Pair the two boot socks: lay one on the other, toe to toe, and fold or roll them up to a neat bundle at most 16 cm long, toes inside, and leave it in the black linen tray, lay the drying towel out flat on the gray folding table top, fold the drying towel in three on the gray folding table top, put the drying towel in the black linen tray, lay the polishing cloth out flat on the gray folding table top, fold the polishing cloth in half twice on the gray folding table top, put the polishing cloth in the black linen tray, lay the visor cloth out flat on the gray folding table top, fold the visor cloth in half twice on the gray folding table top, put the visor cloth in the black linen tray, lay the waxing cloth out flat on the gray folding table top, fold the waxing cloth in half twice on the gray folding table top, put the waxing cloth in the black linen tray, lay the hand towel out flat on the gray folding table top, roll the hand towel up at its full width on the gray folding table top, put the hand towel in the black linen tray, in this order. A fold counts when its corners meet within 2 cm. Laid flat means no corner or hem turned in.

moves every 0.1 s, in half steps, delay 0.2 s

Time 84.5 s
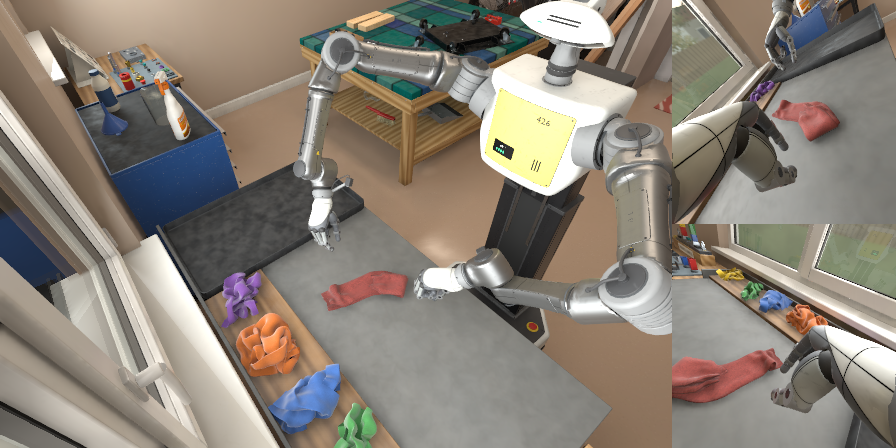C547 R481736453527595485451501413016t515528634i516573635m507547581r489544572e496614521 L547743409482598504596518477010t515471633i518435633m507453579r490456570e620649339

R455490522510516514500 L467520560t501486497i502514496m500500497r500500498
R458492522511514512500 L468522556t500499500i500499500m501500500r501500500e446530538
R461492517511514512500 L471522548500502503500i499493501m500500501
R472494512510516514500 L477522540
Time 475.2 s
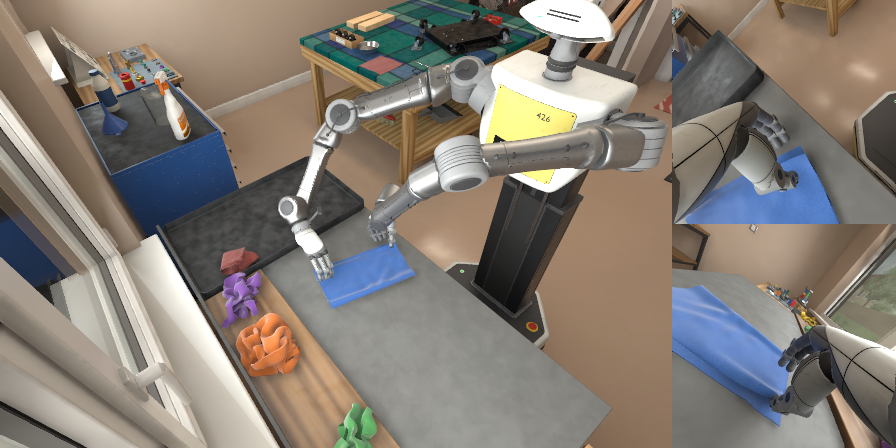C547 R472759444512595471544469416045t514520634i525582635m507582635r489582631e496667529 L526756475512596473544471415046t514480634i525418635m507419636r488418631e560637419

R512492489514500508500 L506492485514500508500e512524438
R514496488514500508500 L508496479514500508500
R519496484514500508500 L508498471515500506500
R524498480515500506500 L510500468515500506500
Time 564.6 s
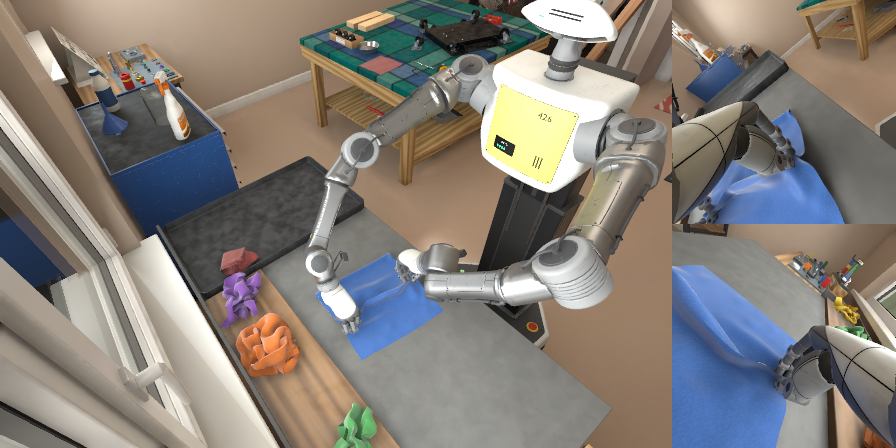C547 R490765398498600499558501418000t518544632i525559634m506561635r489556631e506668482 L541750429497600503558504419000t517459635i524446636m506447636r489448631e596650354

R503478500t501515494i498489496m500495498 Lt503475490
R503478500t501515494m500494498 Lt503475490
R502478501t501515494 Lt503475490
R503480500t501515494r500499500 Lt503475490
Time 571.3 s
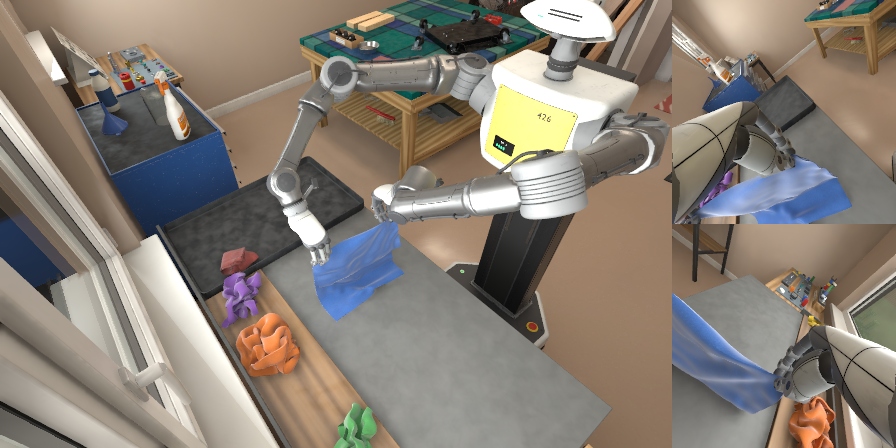C547 R474711420498600498558500418000t518544633i524559635m506558634r489554631e493626508 L525705453497600503558504419000t517459635i524446636m506447636r489448631e582613372

R514458483t501517493 L514458483t503475490
R515458482t501517493 L514458483t503475491e524492476
R517456480t501517493 L517458483t503475491
R518456481t501517493 L518456481t503475490
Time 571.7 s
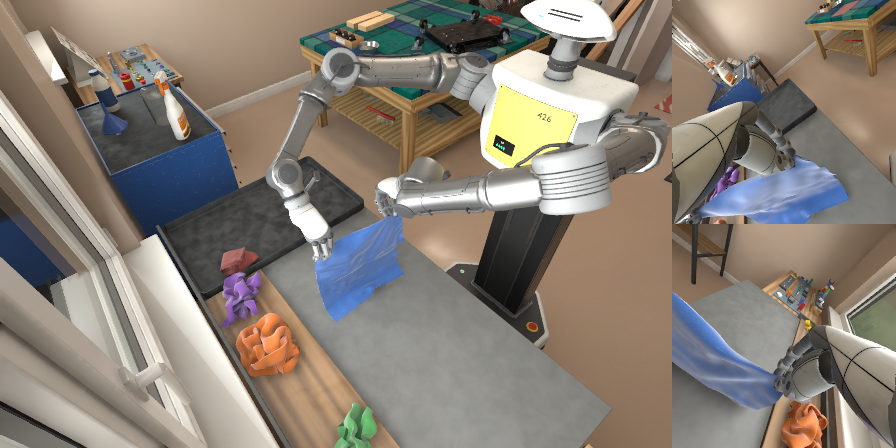C547 R476702417498600499558500418000t518544633i524559635m506558634r489554631e494621507 L527696449497600503558504419000t517459635i524446636m506447636r489448631e587607368

R519458479t501517493 L519458479t503475490
R521462478t501517493 L521462478t503475490
R519462477t501517493 L519466477t503475490
R520468475t501517493 L520470475t503475490
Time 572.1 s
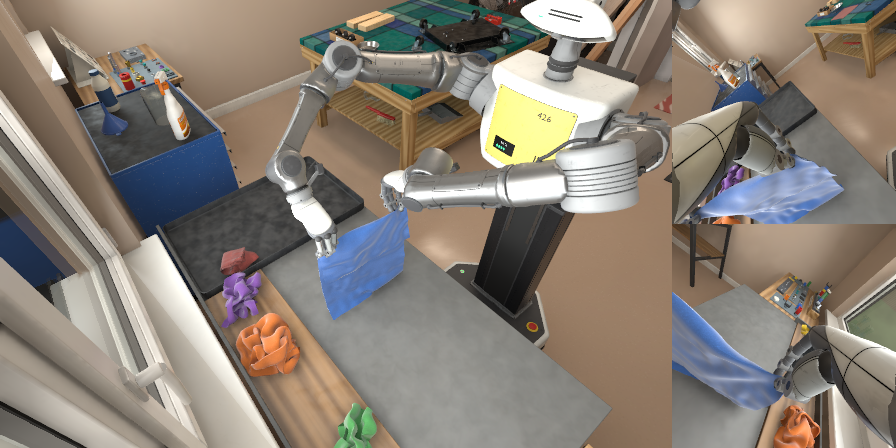C547 R479694412498600499558500418000t518544633i524559635m506558634r489554631e496615505 L530688445497600502558504419000t517459635i524446636m506447636r489448631e593603364

R524472473t501517493 L520472475t503475490
R525476471t501517493 L522476472t503475490
R525478468t501517493 L524480470t503475490
R527482465t501517493 L526484467t503475490
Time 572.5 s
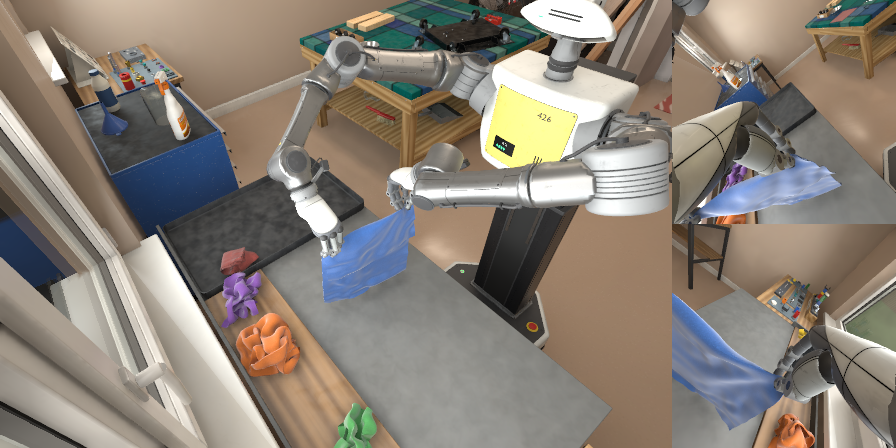C547 R484687407498600499558500418000t518544633i524559635m506558634r489554631e498612501 L534682440497600503558504419000t517459635i524446636m506447636r489448631e600600359

R529486466t501517493 L529486466t503475490
R522490472t501517493 L525488471t503475490
R517492480t501517493 L519492479t503475490
R509494491t501517493 L510496490t503475490
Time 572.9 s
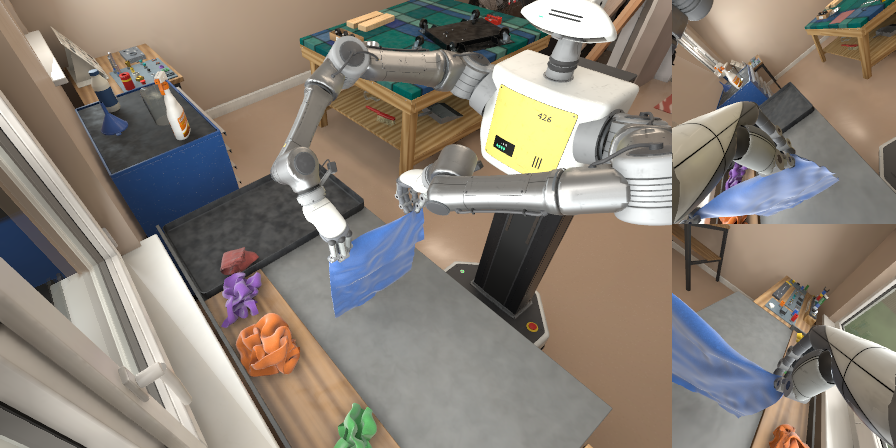C547 R489684400498600499558500418000t518544633i524559635m506558634r489554631e499610496 L539678433496600503558504419000t517459635i524446636m506447636r489448631e608599354

Rt501517493 Lt503475490
Rt501517493 Lt503475490
Rt501517493 Lt503475490
Rt501517493 Lt503475490
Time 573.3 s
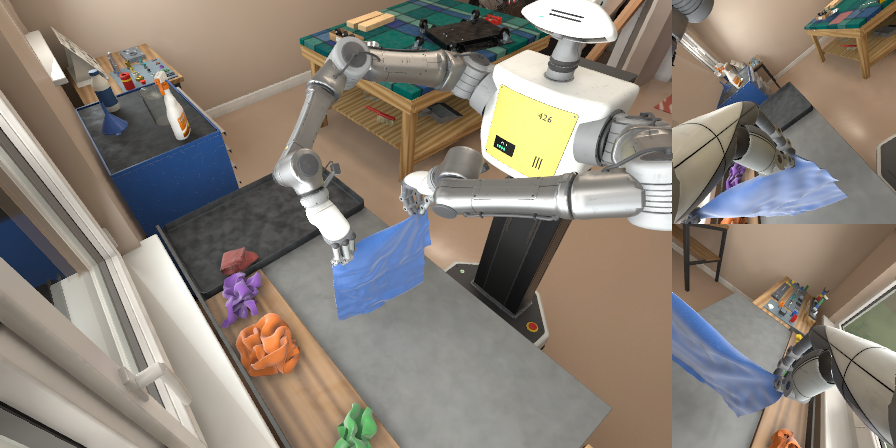C547 R490684398498600499558500418000t518544633i524559635m506558634r489554631e500610494 L541678430497600503558504419000t517459635i524446636m506447636r489448631e611599352

Rt501517493 Lt503475490
Rt501517493 Lt503475490
Rt501517493 Lt503475490
Rt501517493 Lt503475490
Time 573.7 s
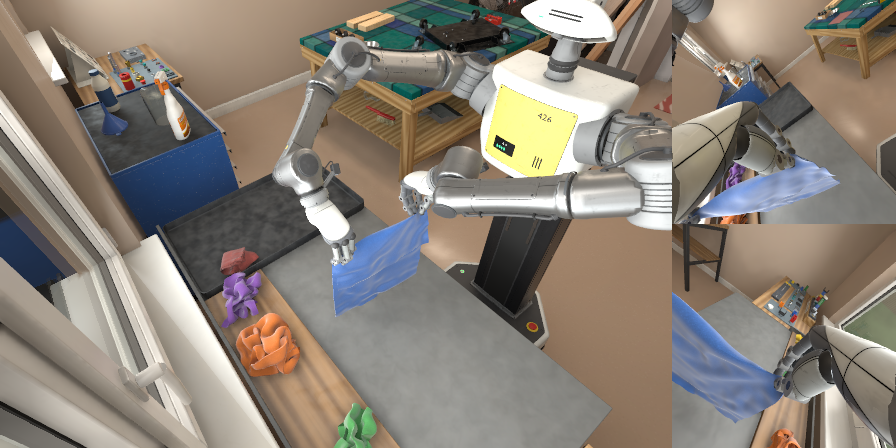C547 R490684398498600499558500418000t518544633i524559635m506558634r489554631e500610494 L541678430497600503558504419000t517459635i524446636m506447636r489448631e611599352

Rt501517493 Lt503475490
Rt501517493 Lt503475490
Rt501517493 Lt503475490
Rt501517493 Lt503475490
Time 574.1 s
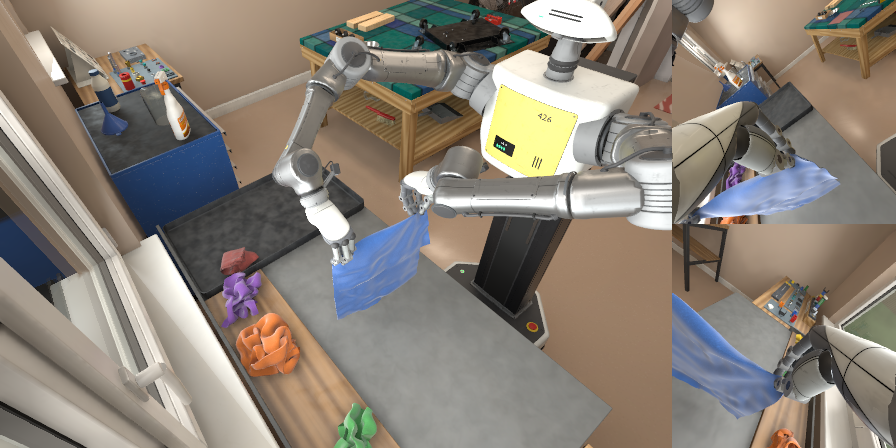C547 R490684398498600499558500418000t518544633i524559635m506558634r489554631e500610494 L541678430497600503558504419000t517459635i524446636m506447636r489448631e611599352

Rt501517493 Lt503475490
R502498504t501517493 L500500503t503475490
Rt501517493 Lt503475490
Rt501517493 Lt503475490
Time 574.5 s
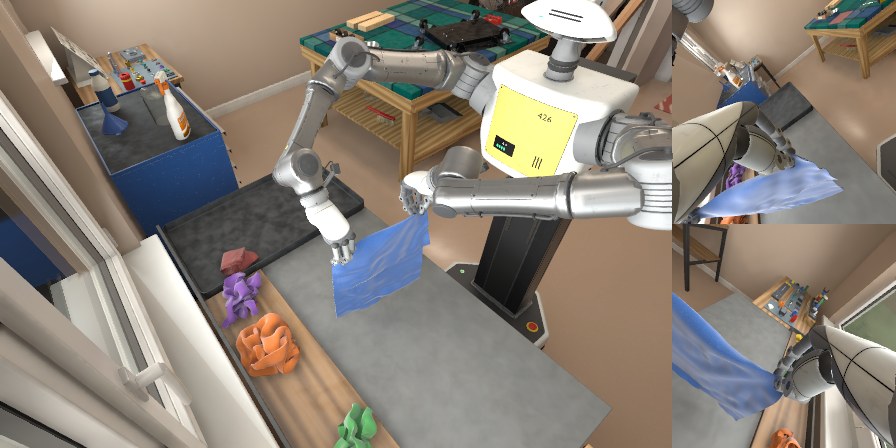C547 R490684398498600499558500418000t518544633i524559635m506558634r489554631e500610494 L541678430497600503558504419000t517459635i524446636m506447636r489448631e611599352

R502498501t501517493 Lt503475490
Rt501517493 Lt503475490
Rt501517493 Lt503475490
Rt501517493 Lt503475490
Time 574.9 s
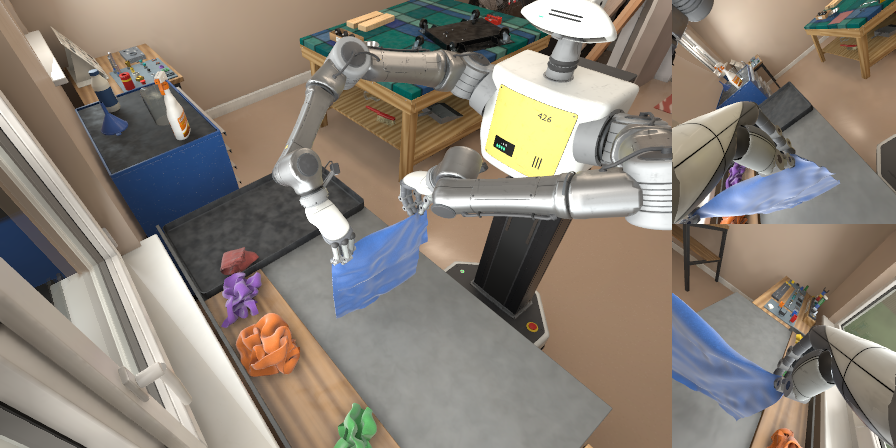C547 R490684398498600499558500418000t518544633i524559635m506558634r489554631e500610494 L541678431497600503558504419000t517459635i524446636m506447636r489448631e611599352

Rt501517493 Lt503475490
Rt501517493 Lt503475490
Rt501517493 Lt503475490
Rt501517493 Lt503475490
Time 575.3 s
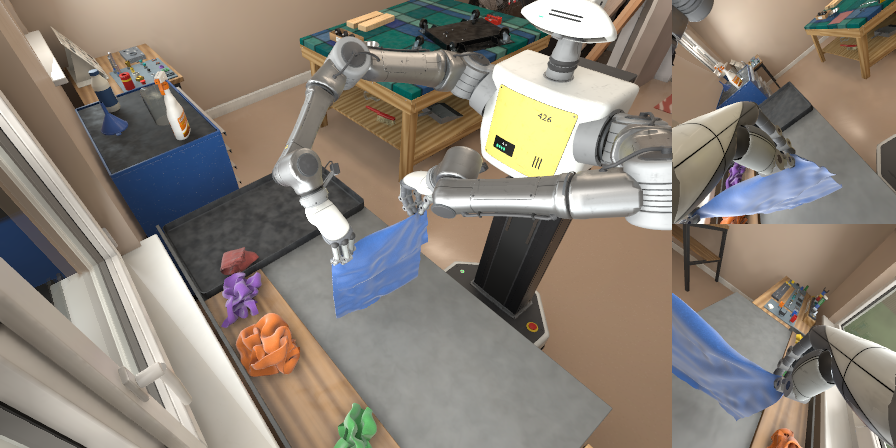C547 R490684398498600499558500418000t518544633i524559635m506558634r489554631e500610494 L541678431497600503558504419000t517459635i524446636m506447636r489448631e611599352

Rt501517493 Lt503475490
R507498497t501517493 L504498498t503475490
R510498490t501517493 L509498491t503475490
R517498480t501517493 L517498483t503475490
R524498473t501517493 L524500473t503475490
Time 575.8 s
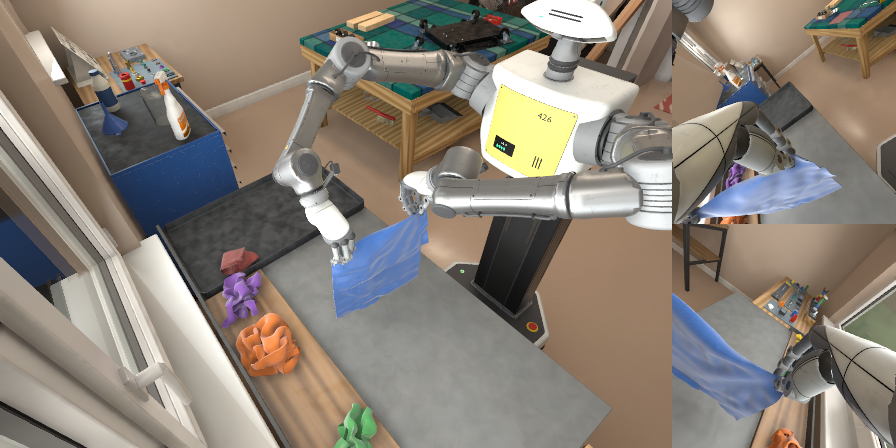C547 R490684398498600499558500418000t518544633i524559635m506558634r489554631e500610494 L541678431497600503558504419000t517459635i524446636m506447636r489448631e611599352

R527498468t501517493 L529502466t503475490
R527500465t501517493 L527502465t503475490
R526502467t501517493 L524502466t503475490
R525504468t501517493 L525502468t503475490
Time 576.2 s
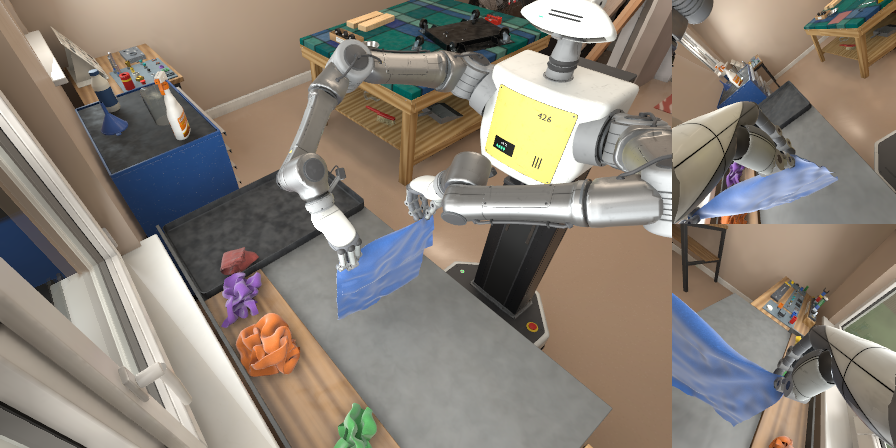C547 R494684392498600499558500418000t518544633i524559635m506558634r489554631e502610490 L545678425497600503558504419000t517459635i524446636m506447636r489448631e617601348

R524504470t501517493 L525504468t503475490
R526504470t501517493e515508462 L524506470t503475490
R527504468t501517493 L526506470t503475490
R527506465499500502500t501517493 L530506465t503475490
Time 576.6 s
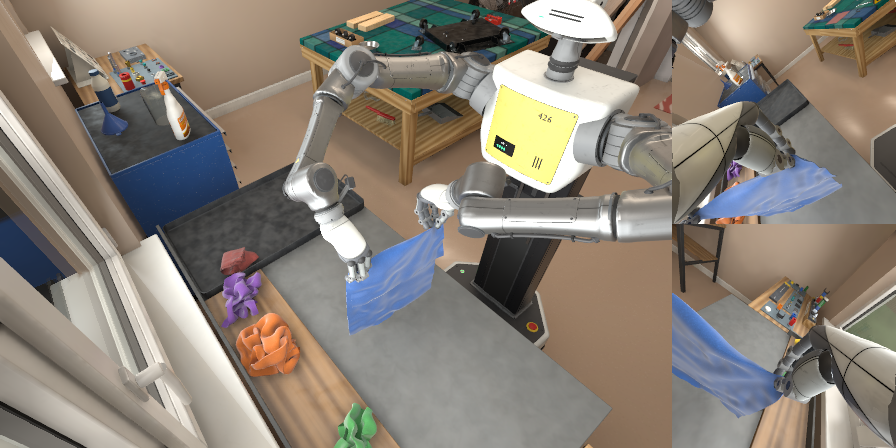C547 R499685385498600499558500418000t518544633i524559635m506558634r489554631e504611483 L550679418496600503558504419000t517459635i524446636m506447636r489448631e625603344

R527508465t501517493 L529508462t503475490
R529510466t501517493 L528512464t503475490
R524514476t501517493 L520514475t503475490
R511516491t501517493 L509516491t503475490
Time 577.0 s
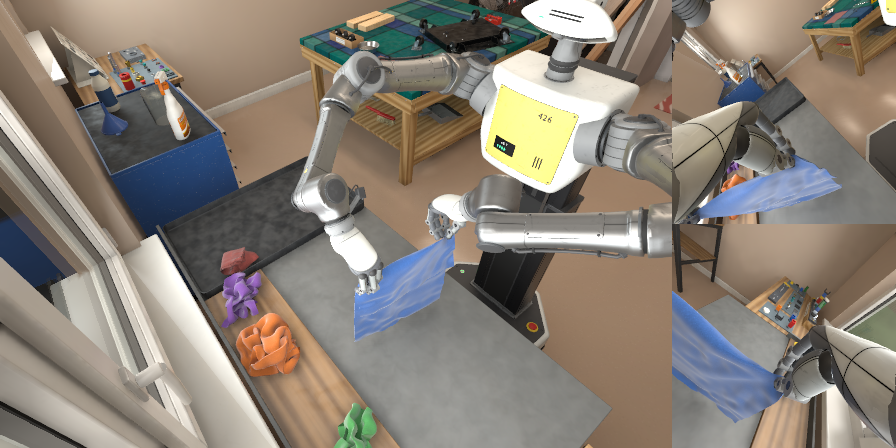C547 R504687377498600499558500418000t518544633i524559635m506558634r489554631e507612476 L555681410496600503558504419000t517459635i524446636m506447636r489448631e634606340

R496518512t501517493 L496518509498500499500t503475490
R484518530t501517493 L483518527t503475490
R478516538t501517493 L476516537t503475490
R478512538t501517493 L476510537t503475490
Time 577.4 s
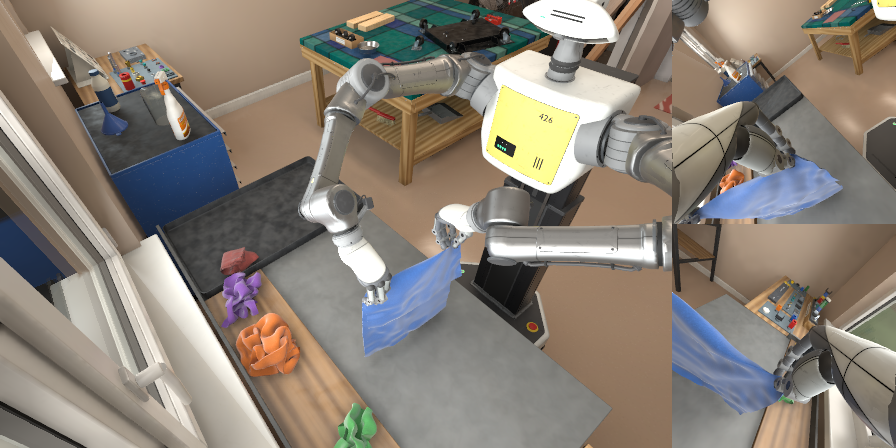C547 R507690374498600499558500418000t518544633i524559635m506558634r489554631e508615473 L558685407497600503558504419000t517459635i524446636m506447636r489448631e637609338

R477508535t501517493 L480508535t503475490
R479506534t501517493 L480506535t503475490
R476506534t501517493 L480506535t503475490
R477508535t501517493 L479508537t503475490
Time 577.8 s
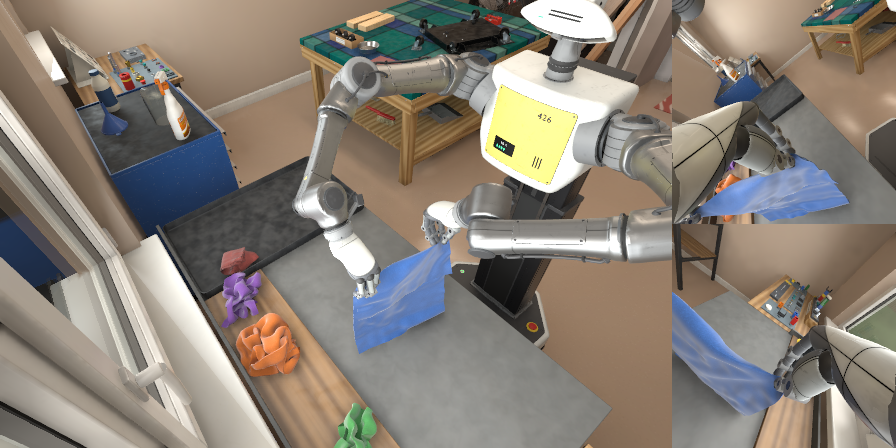C547 R502694381498600498558500418000t518544633i524559635m506558634r489554631e504616479 L553688414497600502558503419000t517459635i524446636m506447636r489448631e627608341

R479508537t501517493 L479510537t503475490
R480510535t501517493 L479510537t503475490
R479510534t501517493 L481508538t503475490
R480510535t501517493 L480510535t503475490
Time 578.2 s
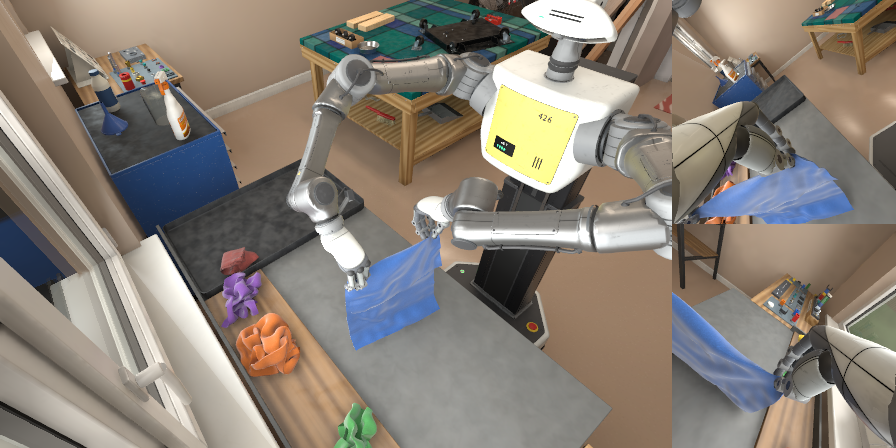C547 R497695388498600498558500418000t518544633i524559635m506558634r489554631e502616485 L548690421498600502558503419000t517459635i524446636m506447636r489448631e618607345

R480508535t501517493 L479510534t503475490
R481512533t501517493 L479510534t503475490
R481514533t501517493 L480514532t503475490e463518518
R483514532t501517493 L481518531t503475490
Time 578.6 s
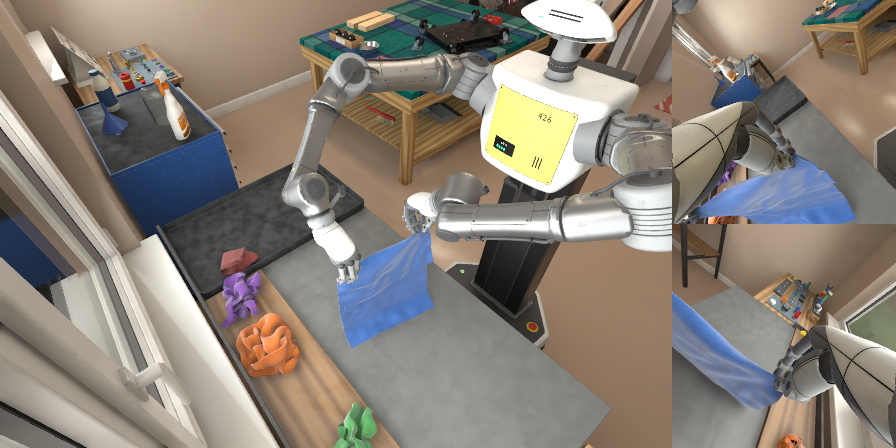C547 R492698395498600498558500418000t518544633i524559635m506558634r489554631e499618491 L543692428497600502558503419000t517459635i524446636m506447636r489448631e609607350

R483514532t501517493 L484518530t503475490
R483516532t501517493 L484518530t503475490
R485518528t501517493 L486516527t503475490
R488514521t501517493 L489514522t503475490
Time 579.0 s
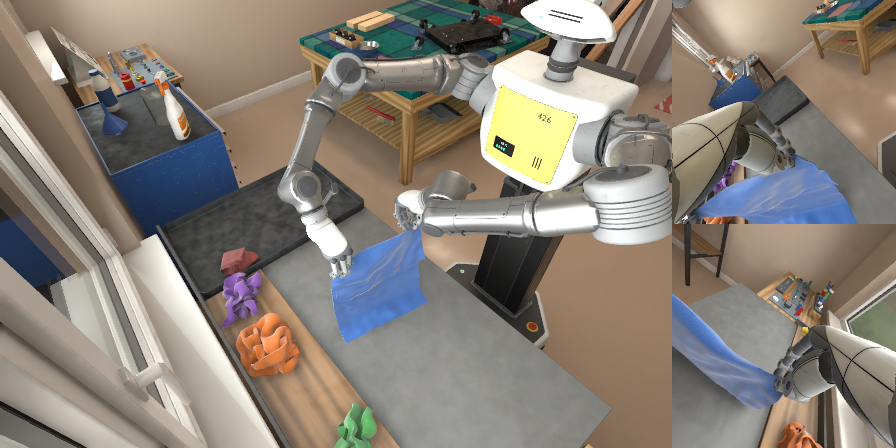C547 R487701402498600498558500418000t518544633i524559635m506558634r489554631e497620496 L538696434498600502558503419000t517459635i524446636m506447636r489448631e601608355

R493508510t501517493 L495510511t503475490
R500502503t501517493 L501504506t503475490
Rt501517493 Lt503475490
Rt501517493 Lt503475490
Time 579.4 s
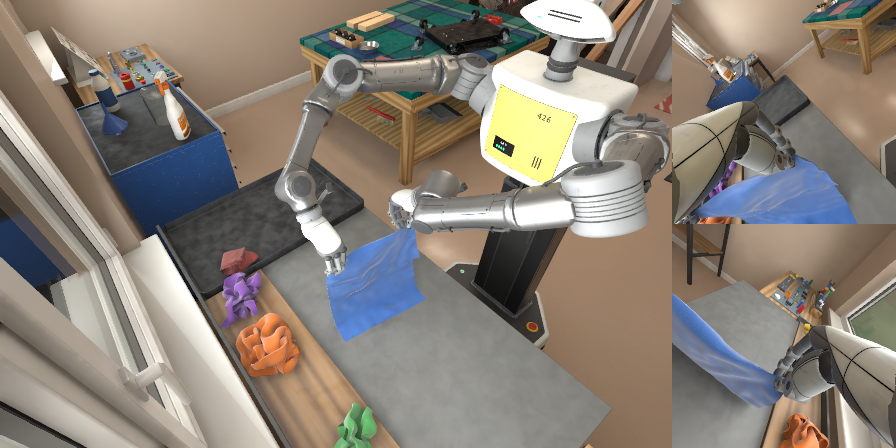C547 R484705406498600498558500418000t518544633i524559635m506558634r489554631e496622499 L535700439497600502558503419000t517459635i524446636m506447636r489448631e596610359

Rt501517493 L503498500t503475490
Rt501517493 Lt503475490
Rt501517493 Lt503475490
Rt501517493 Lt503475490
Rt501517493 Lt503475490
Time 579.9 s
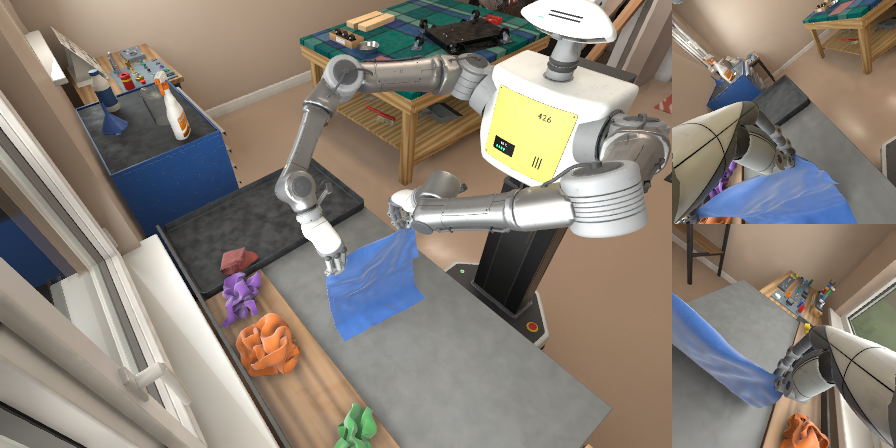C547 R484705406498600498558500418000t518544633i524559635m506558634r489554631e496622499 L535700439497600502558503419000t517459635i524446636m506447636r489448631e596610359

Rt501517493 Lt503475490
Rt501517493 Lt503475490
Rt501517493 Lt503475490
Rt501517493 Lt503475490
Rt501517493 Lt503475490
Rt501517493 Lt503475490
Rt501517493 Lt503475490
Rt501517493 Lt503475490
Rt501517493 Lt503475490
Rt501517493 Lt503475490
Rt501517493 Lt503475490
Rt501517493 Lt503475490
Rt501517493 Lt503475490
Rt501517493 Lt503475490
Rt501517493 Lt503475490
Rt501517493 Lt503475490
R502500501t501517493 Lt503475490
R501504506500502500500t501517493 L502502504500502500500t503475490
R498510510500504500500t501517493 L500506507t503475490
R495516514500504500500t501517493 L498512513500504500500t503475490
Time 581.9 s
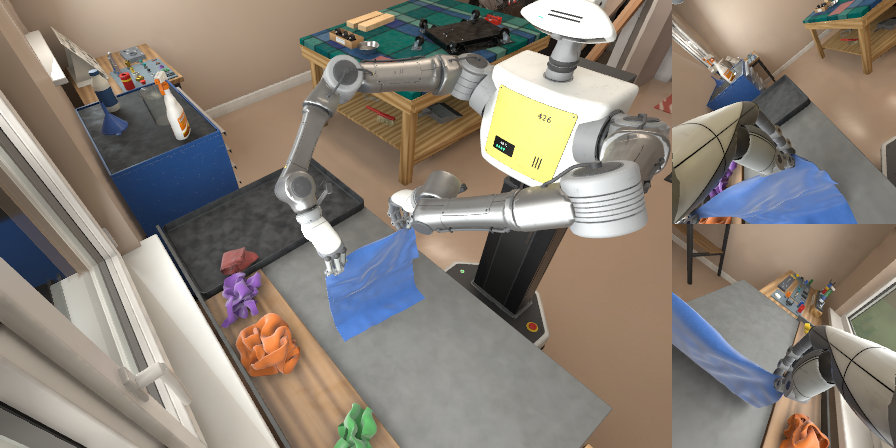C547 R484705406498600498557500418000t518544633i524559635m506558634r489554631e496622499 L535700439497600502558503419000t517459635i524446636m506447636r489448631e596610359

R495520518500506500500t501517493 L496516517500506500500t503475490
R495520518500506500500t501517493 L496518517499506502500t503475490
R495520518500506500500t501517493 L495518514499506502500t503475490
R495522518500506500500t501517493 L496516512502506501500t503475490
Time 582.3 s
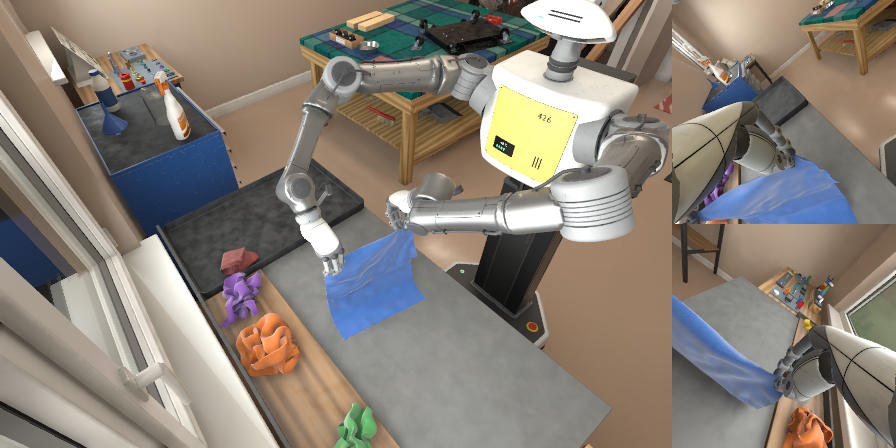C547 R482709409498600499554500416000t518544633i524559635m506558634r489554631e495624501 L534703441498600502555503417000t517459635i524446636m506447636r489448631e593613360

R495522518502506501500t501517493 L498516513502506501500t503475490
R496520517502506501500t501517493 L497518515500506500500t503475490
R496520517500506500500t501517493 L495518514500506500500t503475490
R493522517t501517493 L495518514500504500500t503475490
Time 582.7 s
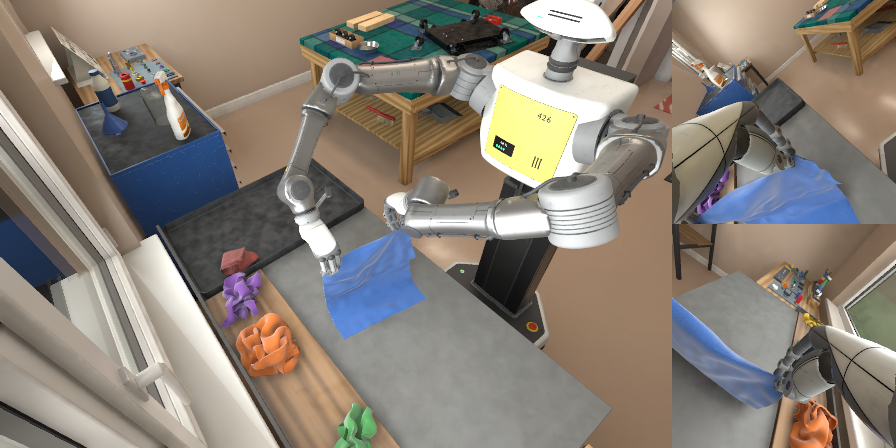C547 R480714413498600499551500414000t518544633i524559635m506558634r489554631e494626504 L532707444497600503551504414000t517459635i524446636m506447636r489448631e590618361

R493522517499504502500t501517493 L496520512499504502500t503475490
R495522518t501517493 L496520512t503475490
R497522518t501517493 L496520512t503475490
R496520517t501517493 L496520512t503475490
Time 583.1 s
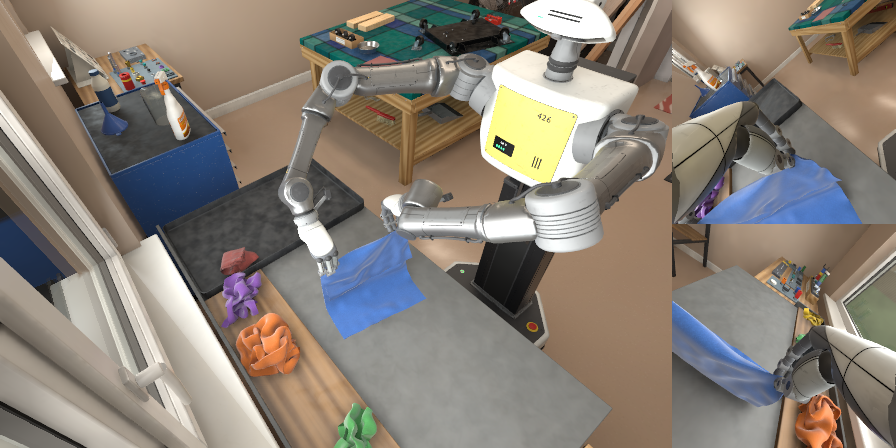C547 R478719416498600499548500412000t518544633i524559635m506558634r489554631e493629507 L530711447497600502548503412000t517459635i524446636m506447636r489448631e587622363

R496522517t501517493 L496520512t503475490
R496522517t501517493 L498522513t503475490
R494522515t501517493 L498522513t503475490
R496524517t501517493 L498520510t503475490
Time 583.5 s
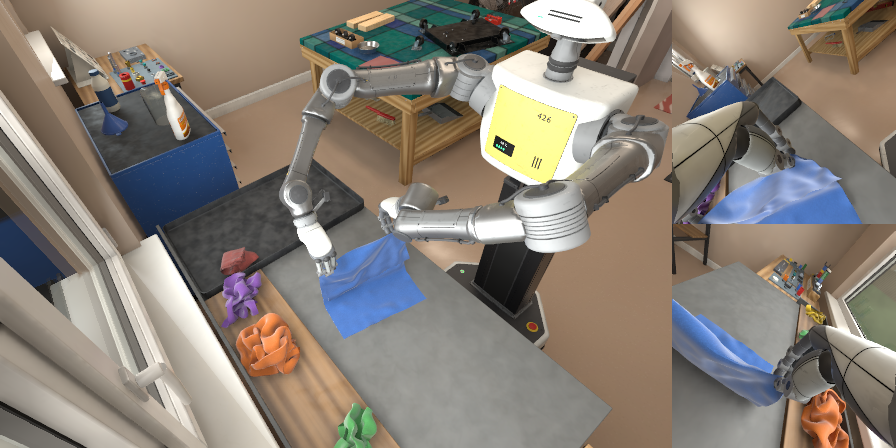C547 R477724420498600499548500412000t518544633i524559635m506558634r489554631e493632509 L529716449497600502548503412000t517459635i524446636m506447636r489448631e584625366

R496524517t501517493 L498520510t503475490
R496522517t501517493 L498522510t503475490
R496522517t501517493 L498524510t503475490
R496522517t501517493 L499524512t503475490
